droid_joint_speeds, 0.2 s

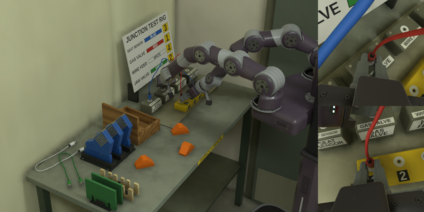R joints -39 60 29 60 -125 22 144, 583 141 70, 71 17 -68, 24 -97 0, 14. L joints 7 78 -1 60 80 30 -111, 712 160 93, 58 -42 -70, -58 -81 0, 14. Torso joints 785. Base. Camera -965 1759 1381, 62 -58 -52, -68 -73 0

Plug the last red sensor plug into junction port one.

[0.00, 0.02, 0.02, -0.03, -0.03, 0.01, 0.03, 1.00, 0.00, 0.00, 0.01, 0.00, 0.03, 0.00, -0.03, 1.00, -0.001, 0.000, 0.000, 0.00]
